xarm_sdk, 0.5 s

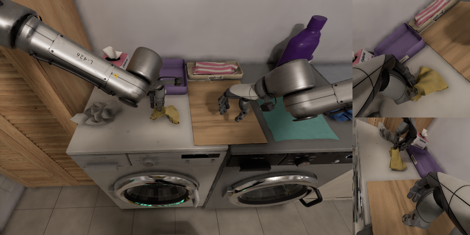R 545 -195 93, 0 0 -100, 70 71 0, 39, tips 14 23 134, 25 79 135, 6 78 136, -11 79 131. L 587 63 89, -16 0 -99, -99 0 16, 1, tips 18 -44 133, 24 -61 135, 6 -61 135, -11 -56 132. Base. Head 0 49. Camera 134 -1 549, 66 0 -75, 0 -100 0
right.set_servo_cartesian([544.7, -195.1, 93.0, -180.0, -0.2, 135.6])
right.set_gripper_position(323)
right.move_thumb(14.0, 23.0, 134.2)
right.move_index(25.0, 78.7, 135.4)
right.move_middle(6.4, 78.5, 135.6)
right.move_ring(-11.1, 79.0, 131.3)
left.set_servo_cartesian([587.3, 62.5, 88.7, 170.8, 0.1, -90.1])
left.set_gripper_position(10)
left.move_thumb(17.5, -43.6, 132.8)
left.move_index(24.2, -61.0, 134.8)
left.move_middle(6.4, -61.1, 135.1)
left.move_ring(-11.4, -56.2, 131.5)
base.move(0.0, 0.0, 0.0)
head.move(0.0, 48.8)

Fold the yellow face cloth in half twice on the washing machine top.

right.set_servo_cartesian([544.6, -195.3, 93.0, -180.0, -0.2, 135.6])
right.set_gripper_position(321)
right.move_thumb(14.4, 23.1, 134.3)
right.move_index(25.0, 78.9, 135.4)
right.move_middle(6.4, 78.3, 135.6)
right.move_ring(-11.1, 78.9, 131.3)
left.set_servo_cartesian([594.9, 44.3, 109.1, 169.0, 0.2, -90.1])
left.set_gripper_position(0)
left.move_thumb(18.6, -58.9, 126.8)
left.move_index(22.8, -50.6, 130.8)
left.move_middle(6.0, -56.4, 132.5)
left.move_ring(-11.5, -56.2, 131.6)
base.move(0.1, -0.1, 0.0)
